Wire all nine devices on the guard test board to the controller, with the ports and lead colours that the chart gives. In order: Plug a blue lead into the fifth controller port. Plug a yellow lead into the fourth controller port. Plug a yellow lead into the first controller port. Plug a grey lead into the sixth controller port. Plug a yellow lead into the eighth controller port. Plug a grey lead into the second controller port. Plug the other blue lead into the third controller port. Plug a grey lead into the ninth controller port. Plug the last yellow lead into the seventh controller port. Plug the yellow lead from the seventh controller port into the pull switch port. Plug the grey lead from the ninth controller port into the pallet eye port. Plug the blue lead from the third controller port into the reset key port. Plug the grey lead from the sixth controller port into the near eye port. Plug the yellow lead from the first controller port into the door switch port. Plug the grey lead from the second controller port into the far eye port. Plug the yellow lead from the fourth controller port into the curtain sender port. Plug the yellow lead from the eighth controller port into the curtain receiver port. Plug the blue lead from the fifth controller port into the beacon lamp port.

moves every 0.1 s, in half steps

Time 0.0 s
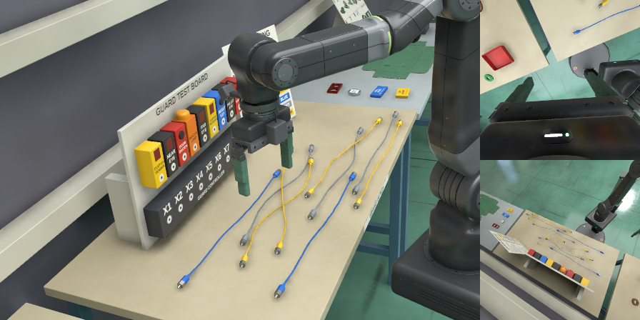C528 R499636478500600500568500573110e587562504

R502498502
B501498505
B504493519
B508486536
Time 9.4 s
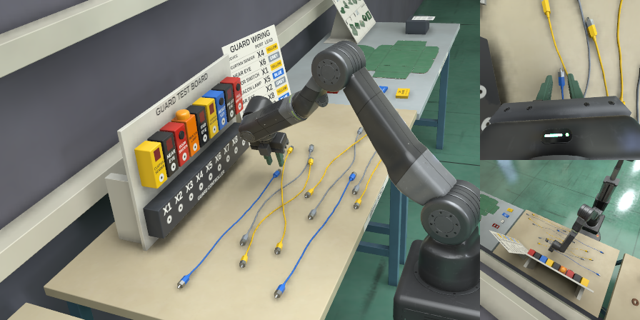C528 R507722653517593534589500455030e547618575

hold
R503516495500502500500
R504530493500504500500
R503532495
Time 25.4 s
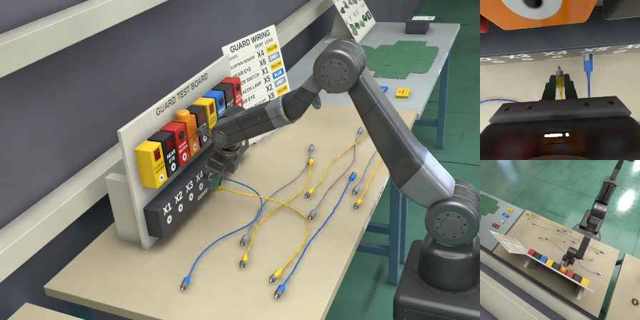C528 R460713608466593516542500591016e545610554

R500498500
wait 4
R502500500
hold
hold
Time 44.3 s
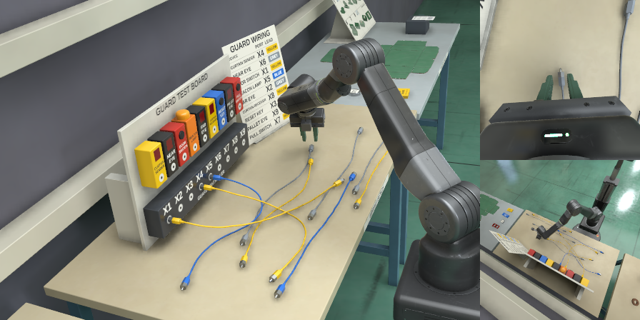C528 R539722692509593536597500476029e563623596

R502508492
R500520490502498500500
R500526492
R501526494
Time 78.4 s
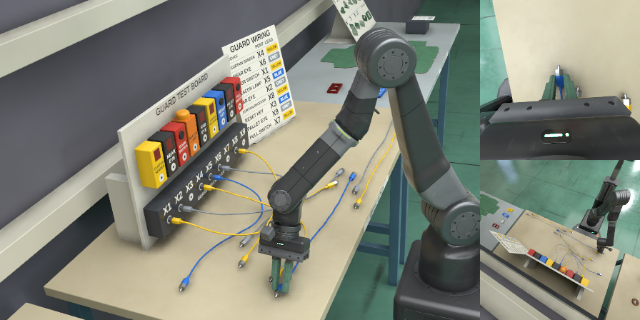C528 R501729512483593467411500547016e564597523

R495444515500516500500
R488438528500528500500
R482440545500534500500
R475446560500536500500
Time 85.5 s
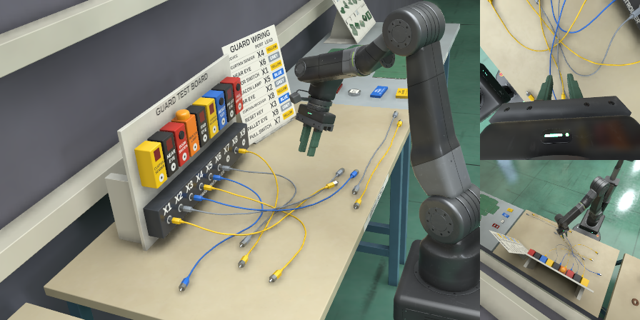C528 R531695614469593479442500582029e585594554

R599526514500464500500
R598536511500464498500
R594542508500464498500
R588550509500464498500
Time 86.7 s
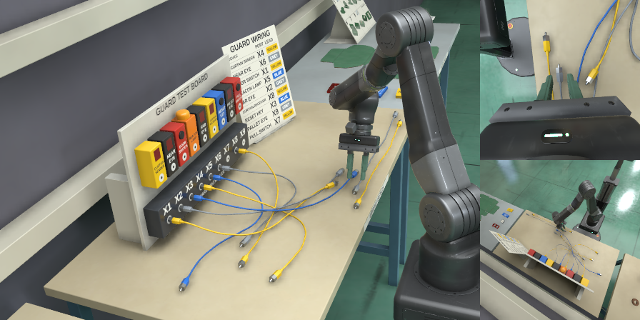C528 R564722618484593466409500542029e585601574

hold
hold
hold
R500498498
hold
R498498498
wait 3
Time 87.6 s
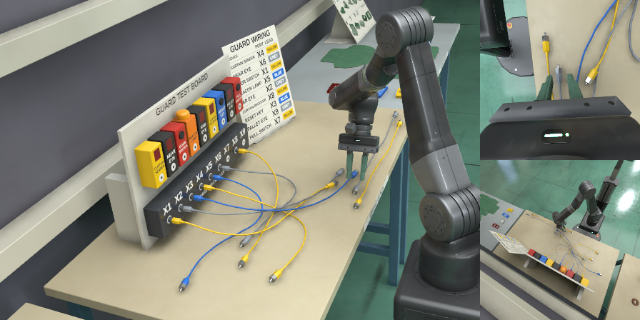C528 R564722618484593466409500542029e585601574

R499510496
R497522493
R495528493
R497528495
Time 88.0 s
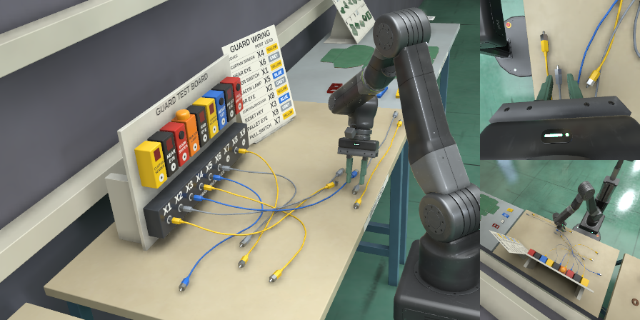C528 R563726618484593466409500542029e584602576

R498524498
R500516498
R500508498
hold
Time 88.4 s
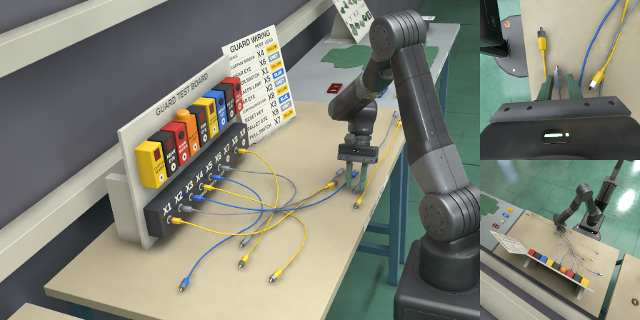C528 R563730618484593466409500542029e582604579

hold
R500498498500500500472
hold
hold
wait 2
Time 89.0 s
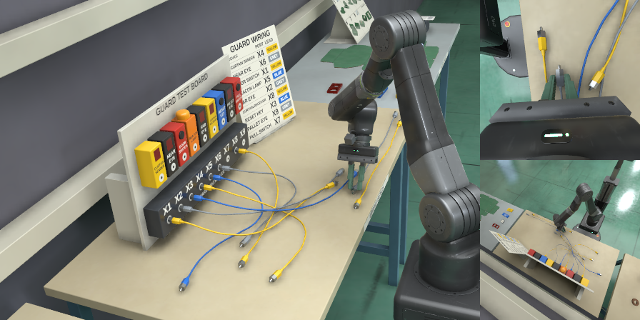C528 R563730618484593466409500542016e582604579

hold
hold
hold
R498482498500502500500
R498464500500506500500
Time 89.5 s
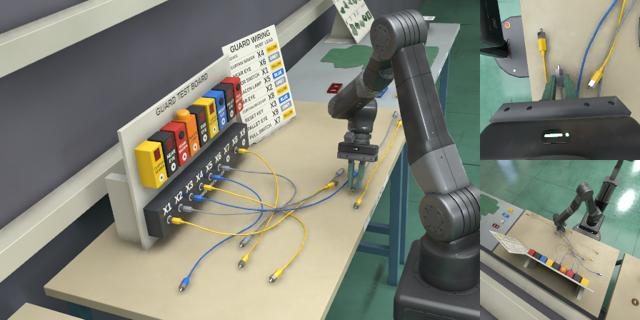C528 R563727618484593466410500543016e583603578

R490450506500514500500
R479444514500524500500
R467446521500532500500
R457450529500534500500
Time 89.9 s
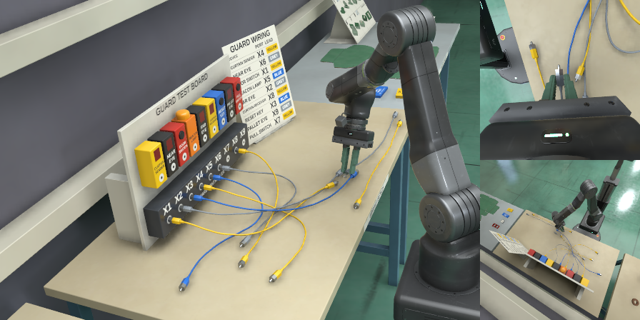C528 R558716622478593470420500560016e585600572

R449458536500534500500
R448464540500536500500
R448468542500536500500
R445472543502536502500
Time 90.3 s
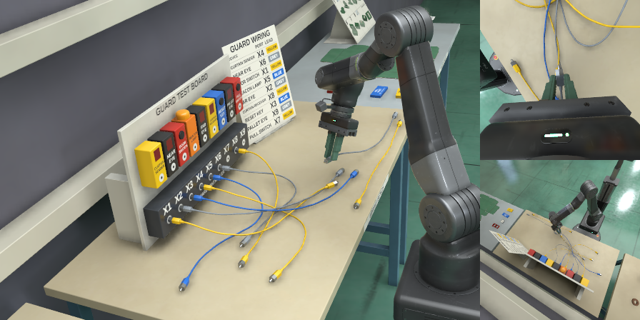C528 R546708631471593477439501579016e584600571

R443478547502536502500
R445484547500534500500
R444488549500534500500
R444490549502536500500
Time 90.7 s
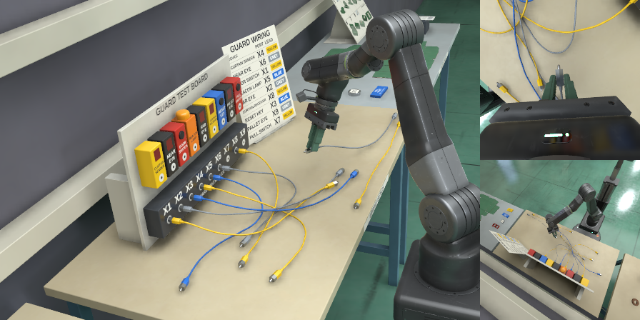C528 R533705642466593485462501593016e580602574

R445492547502536500500
R446494550502536502500
R446496550500534502500
R446498550500534500500
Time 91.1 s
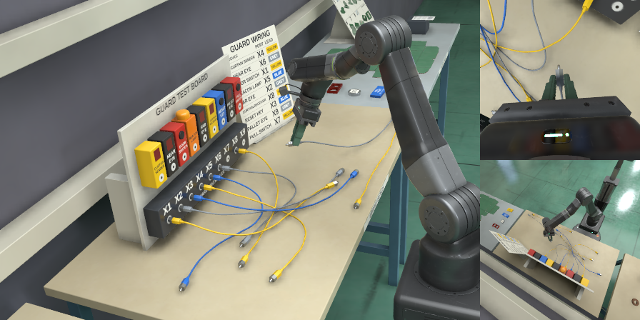C528 R521705654463593495488501599016e574606579

R446500550502536500500
R446500550502536500500
R446502550502536500500
R445506547502536500500
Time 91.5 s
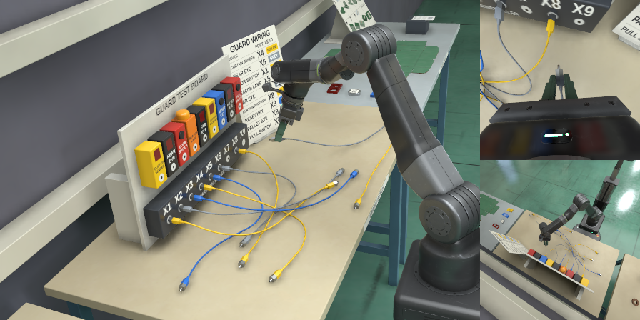C528 R508706665463593506516500599016e567612584

R447512546502534500500
R448516542502534500500
R450522534500530500500
R453524527500522502500
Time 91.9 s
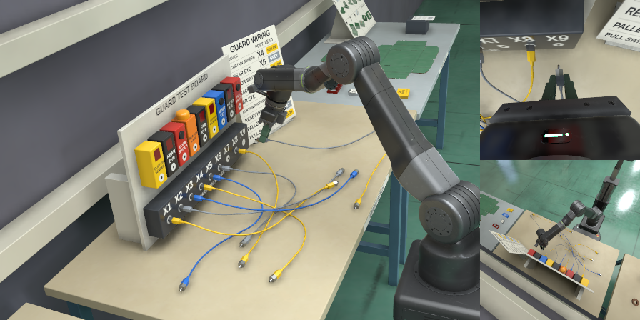C528 R497710674466593514539500592016e558620589

R466520517502512502500
R479512510502504500500
R489504504
hold
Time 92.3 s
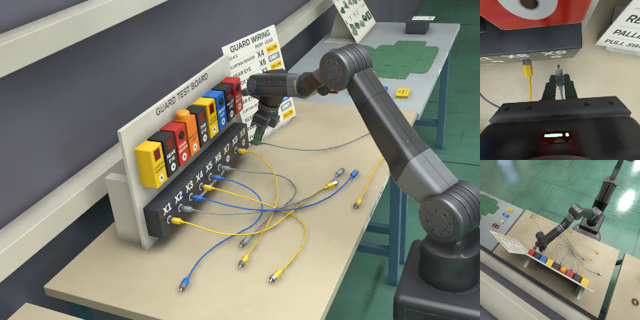C528 R492713677466593516542500591016e554624591

hold
hold
hold
R488500499498502498500
R477502503
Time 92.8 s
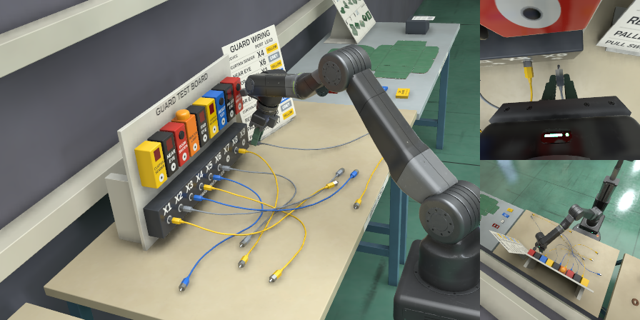C528 R491713677467593515543500590016e553625591

R476502505498502498500
R483496504
R487496503
R480498506
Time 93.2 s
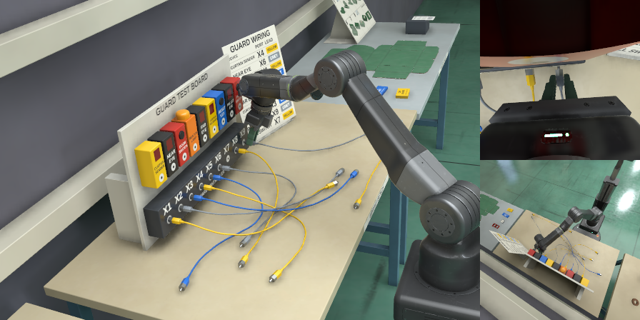C528 R488713678469594514543501590016e550629593

R480500508
R480500508
R485500505
R487500505503500503500
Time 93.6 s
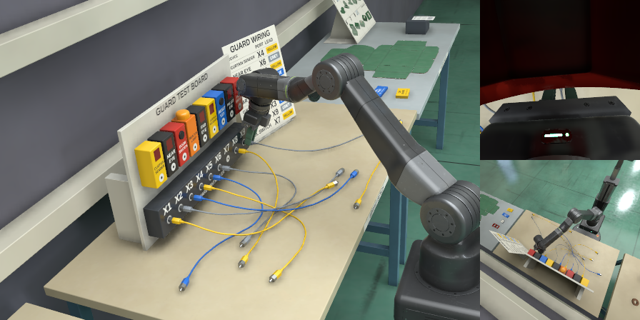C528 R486713678470594514543501590016e549631594

hold
hold
R496500501
R503498497
R503498497
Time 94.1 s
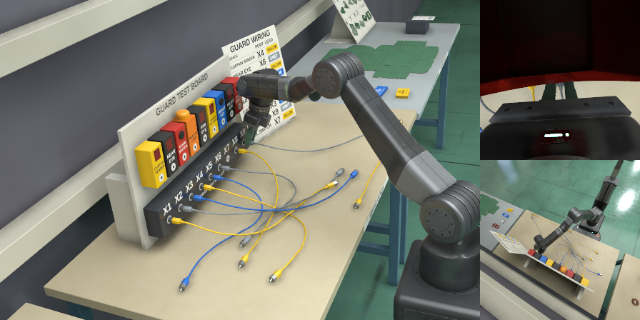C528 R486713678469594515543500590016e550630593

R503498497
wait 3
R503498497500500500513
hold
hold
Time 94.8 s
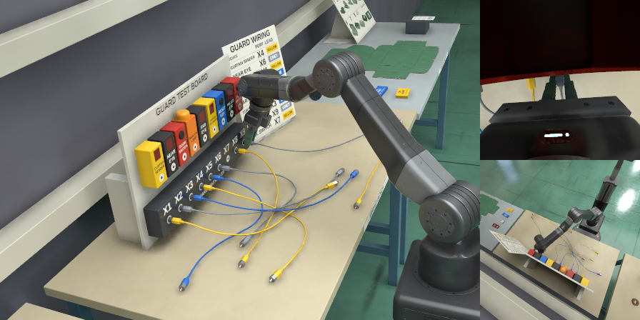C528 R486713678468593515543500590016e550629593

hold
hold
hold
R503496497
R512484492500498500500
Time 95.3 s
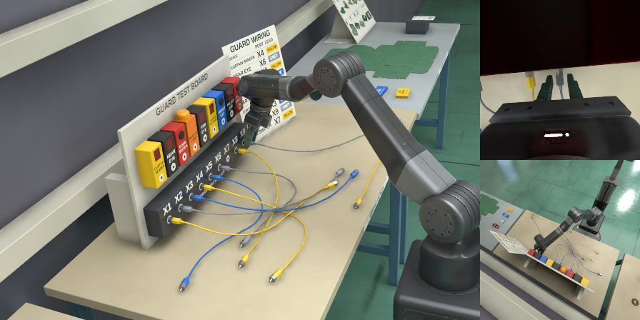C528 R487713678468594515543500590029e550629593

R526470485500494500500
R542454474500484500500
R555446465500474500500
R561448454500466500500
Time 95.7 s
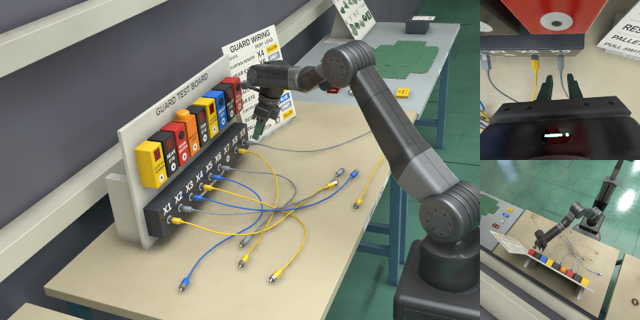C528 R495704674466594511532500595029e557621589

R566456443500464500500
R569466435500464500500
R569476427500462500500
R568486423500462500500
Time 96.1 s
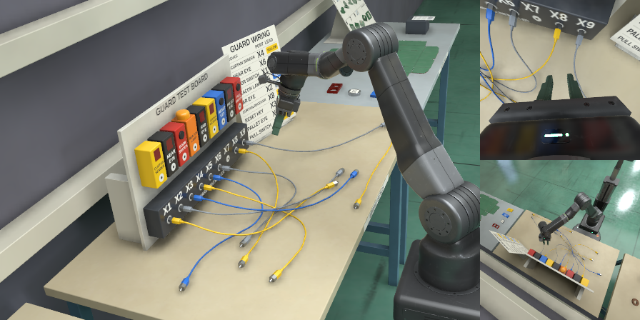C528 R510697660464593502505500600029e569609580

R567490420500462500500
R567494420498462500500
R567498420498462500500
R565500420498462500500
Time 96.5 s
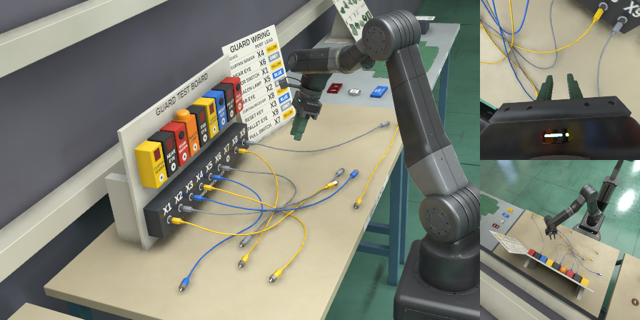C528 R525696643465593492476500597029e578601570

R565502418500464500500
R567506418500464500500
R565510418498462500500
R564514422498462500500
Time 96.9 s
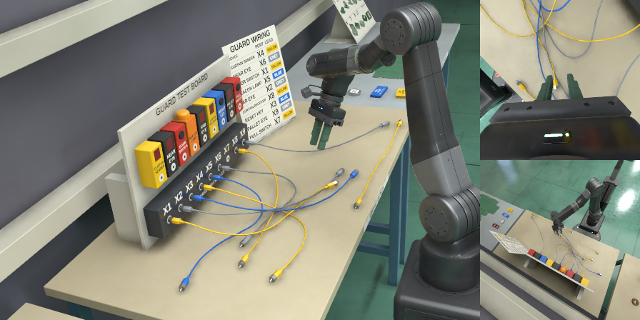C528 R539697626468593482450499587029e586595561

R564520422498462500500
R564526424500462498500
R561534425500462498500
R556546430498462500500
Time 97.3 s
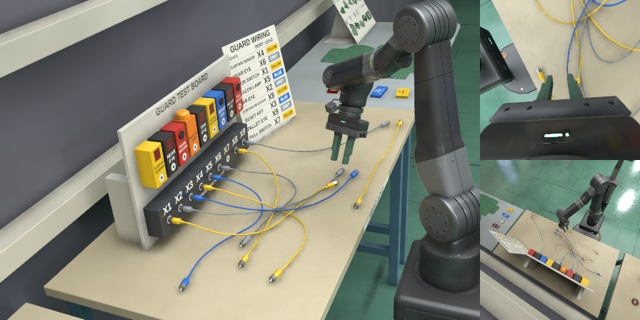C528 R553703609474593474427499569029e591592554

R550558439498464500500
R538564457500468500500
R524562473500474500500
R511550486500484498500
